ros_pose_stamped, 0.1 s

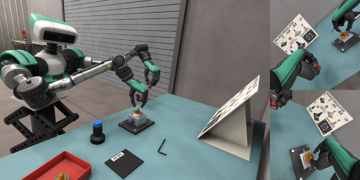R 675 -99 107, 0 0 -100, 97 26 0, 10, tips 15 29 125, 15 65 126, 7 42 73, -10 41 65, -21 40 59. L 675 132 153, 0 0 -100, -88 47 0, 14, tips 16 -31 124, 21 -60 125, 3 -60 126, -12 -53 122, -28 -55 109. Camera 849 -761 399, -27 91 -31, 95 31 7
right_pose: {position: {x: 0.6747, y: -0.0986, z: 0.1067}, orientation: {x: -0.609, y: -0.793, z: 0.001, w: 0.001}}
right_gripper: {position: 0.0096}
right_thumb: {thumb_x: 0.0145, thumb_y: 0.0290, thumb_z: 0.1246}
right_index: {index_x: 0.0151, index_y: 0.0651, index_z: 0.1256}
right_middle: {middle_x: 0.0068, middle_y: 0.0423, middle_z: 0.0727}
right_ring: {ring_x: -0.0095, ring_y: 0.0406, ring_z: 0.0653}
right_little: {little_x: -0.0211, little_y: 0.0397, little_z: 0.0589}
left_pose: {position: {x: 0.6751, y: 0.1321, z: 0.1532}, orientation: {x: -0.516, y: 0.857, z: 0.000, w: 0.000}}
left_gripper: {position: 0.0143}
left_thumb: {thumb_x: 0.0157, thumb_y: -0.0307, thumb_z: 0.1238}
left_index: {index_x: 0.0215, index_y: -0.0600, index_z: 0.1254}
left_middle: {middle_x: 0.0030, middle_y: -0.0599, middle_z: 0.1260}
left_ring: {ring_x: -0.0124, ring_y: -0.0532, ring_z: 0.1218}
left_little: {little_x: -0.0276, little_y: -0.0550, little_z: 0.1095}

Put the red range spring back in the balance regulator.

right_pose: {position: {x: 0.6727, y: -0.1019, z: 0.1151}, orientation: {x: -0.609, y: -0.793, z: 0.001, w: 0.001}}
right_gripper: {position: 0.0099}
right_thumb: {thumb_x: 0.0147, thumb_y: 0.0288, thumb_z: 0.1246}
right_index: {index_x: 0.0150, index_y: 0.0647, index_z: 0.1256}
right_middle: {middle_x: 0.0058, middle_y: 0.0433, middle_z: 0.0742}
right_ring: {ring_x: -0.0096, ring_y: 0.0406, ring_z: 0.0655}
right_little: {little_x: -0.0213, little_y: 0.0387, little_z: 0.0598}
left_pose: {position: {x: 0.6751, y: 0.1320, z: 0.1534}, orientation: {x: -0.516, y: 0.857, z: 0.000, w: 0.000}}
left_gripper: {position: 0.0000}
left_thumb: {thumb_x: 0.0160, thumb_y: -0.0398, thumb_z: 0.1214}
left_index: {index_x: 0.0207, index_y: -0.0561, index_z: 0.1241}
left_middle: {middle_x: 0.0037, middle_y: -0.0537, middle_z: 0.1234}
left_ring: {ring_x: -0.0124, ring_y: -0.0531, ring_z: 0.1218}
